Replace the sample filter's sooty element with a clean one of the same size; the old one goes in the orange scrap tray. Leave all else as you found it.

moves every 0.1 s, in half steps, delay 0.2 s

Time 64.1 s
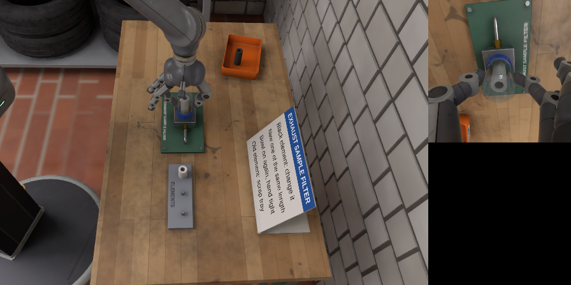C557 R492715427499600499400499508043t500465675i530595676m500531678r470608670e410591433

R499500499500408500500t500494500i500519489m500507500r500511492
R499498499500400500500t500497500i500520488m500504500r500508494
R500498500500398500500i500517488
R500498500500398500500i500511491r500505496
R500500500501398501500i500507494
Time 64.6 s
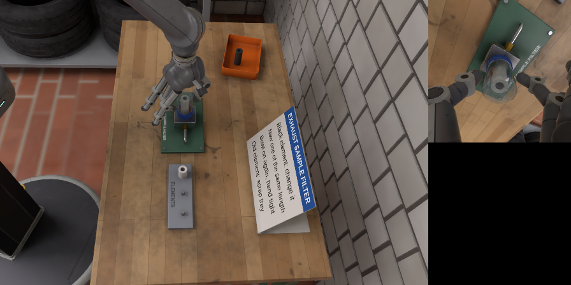C557 R492715427500600499419499442057t500459675i530612667m500539678r470615665e413587426

R501500499501398501500r500505496
R500500497500398500500r500505495
R500498500500398500500r500505495
R499498501501398501500
R499500499501398501500r500503497
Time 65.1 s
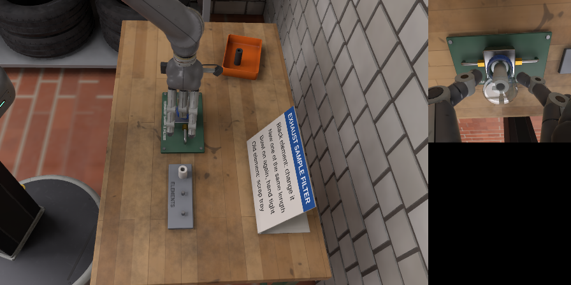C557 R492715428501600499505499400057t500459675i530624657m500539678r470620661e417583415

R500500497500400500500
R501500499500400500500r500503497
R500498500501398501500r500506494
R500500500501398501500
R500500500500398500500
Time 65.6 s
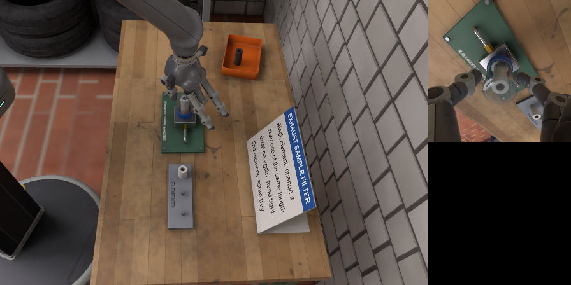C557 R492715428501600500586499449057t500459675i530624657m500539678r470618663e421581405

R499500501500398500500
R499500501500398500500
R500500497500398500500
R500500497500398500500
R499500499500400500500
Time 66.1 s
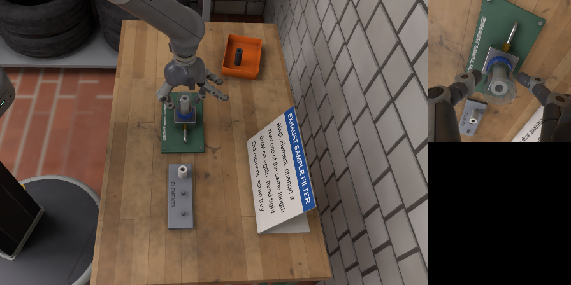C557 R492715428501600501589499545057t500459675i530624657m500539678r470619662e425581395

R499500501500400500500
R500500500500398500500
R500500500499398501500
R500500500499398501500
R501500501500398500500
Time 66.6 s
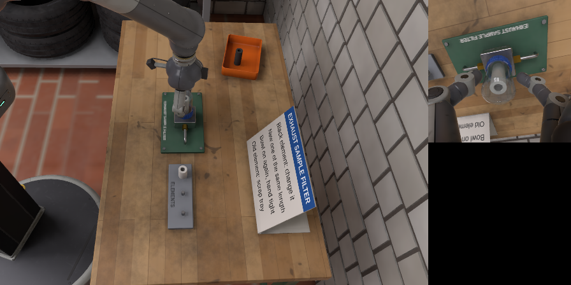C557 R492715428500600501511499599057t500459675i530624657m500539678r470619662e428583385

R501502499500398500500
R501500499500398500500
R500500500500398500500
R500500500500402500500
R500500500500420500500
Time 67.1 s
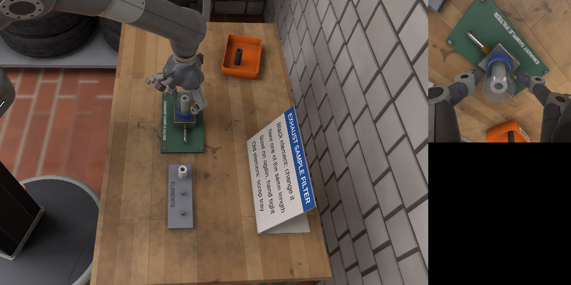C557 R492715427499600500422500563057t500459675i530624657m500539678r470619662e431586378

R500500500500442500500
R499500499500470500500
R500500500500490500500
R500500500
hold
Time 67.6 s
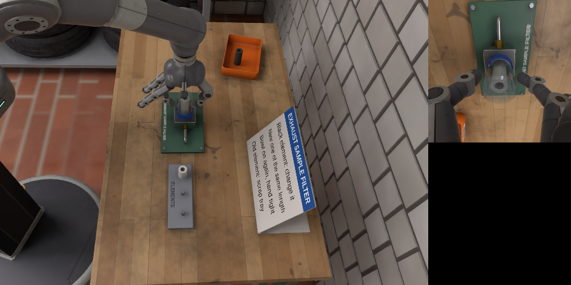C557 R492715427499600499400500502057t500459675i530624657m500539678r470619662e433588373

Rt500503500m500496500
R500500500500502500500t500511500m500488500
R500500500500504500500
R500500500501504501500t500511500m500489500
R500498500500506500500t500503499i500499501m500493498r500505495
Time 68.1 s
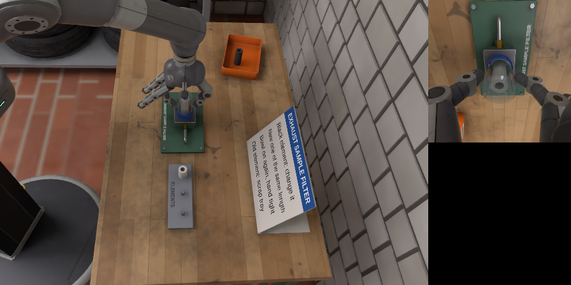C557 R492715427500600499400500502045t500464675i530624657m500532678r470619662e433589373

R500498500500518500500t500513496i500494505m500477492r500502498
R500500500500534500500t500523491i500493506m500462483r500498501
R500498500500564500500t500526490i500492506m500459481r500495504
R499498499500592500500t500528490i500492506m500457481r500495504
R499498499500602500500i500492506m500458481r500497502
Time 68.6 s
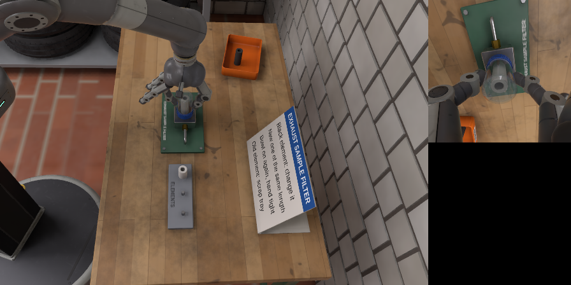C557 R492715427499600500403499524039t500467675i530619662m500530678r470614666e433588374

R497496500500602500500i500492505r500498502
R497496500500604500500i500492505r500498501
R497496500500604500500i500492505r500498501
R497496500500604500500i500492505
R497498500500602500500i500492504
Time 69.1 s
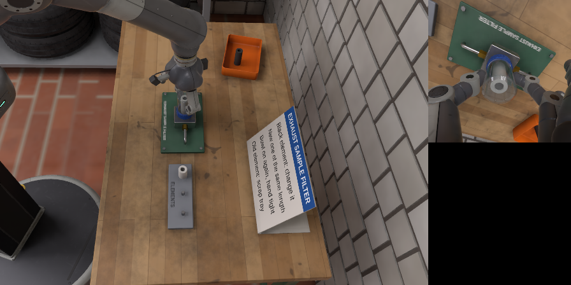C557 R492715427499600501466499594038t500468675i530607670m500529677r470608671e430585381

R496498501500602500500
R496496501500604500500i500496502
R496496501500604500500i500496501
R497496503500604500500
R497496503500602500500
